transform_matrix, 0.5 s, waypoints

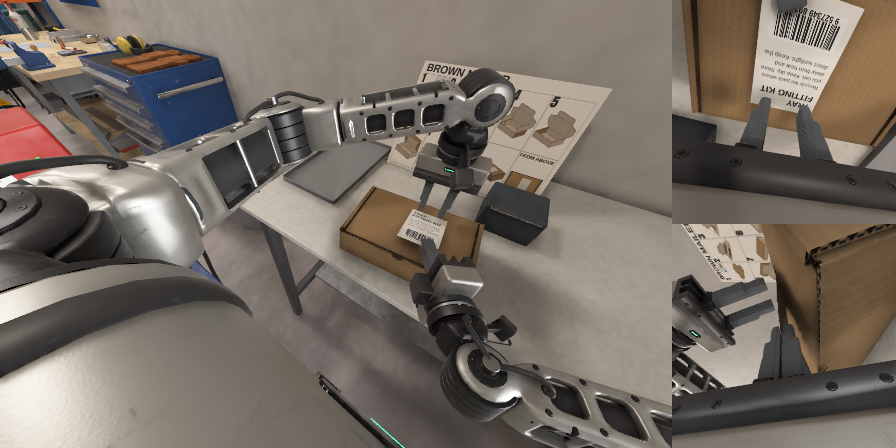R 398 54 948, 84 52 -17, -19 -2 -98, 0. L 493 82 957, 0 0 -100, -10 99 0, 30. Base. Head 36 48. Camera 104 46 1280, 54 39 -74, 59 -81 0
right matrix: 0.514 -0.193 0.836 0.398 -0.854 -0.019 0.520 0.054 -0.085 -0.981 -0.175 0.948; gripper: 0.000
left matrix: -0.995 -0.101 0.002 0.493 -0.101 0.995 0.004 0.082 -0.002 0.004 -1.000 0.957; gripper: 0.030
base: 0.000 0.000 0.000
head: 0.628 0.837

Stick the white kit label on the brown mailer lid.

right matrix: 0.514 -0.193 0.836 0.398 -0.854 -0.019 0.520 0.054 -0.084 -0.981 -0.175 0.948
left matrix: -0.995 -0.100 -0.002 0.492 -0.100 0.995 -0.008 0.082 0.003 -0.008 -1.000 0.939
base: 0.001 0.000 -0.001
head: 0.631 0.836
